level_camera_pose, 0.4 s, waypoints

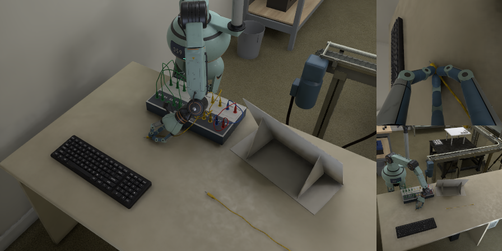R -152 1134 1044, -74 67 -5, 67 74 5, 8, tips 0 -18 147, 9 -3 142, -8 -3 141. Base. Camera 1147, 0 71 70, 100 0 0
R462783511426567495567574505008t500500500i500500500m500500500 B500500500

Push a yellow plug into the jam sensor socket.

R464768513437577507573562473008t500501500i483498490m516498490
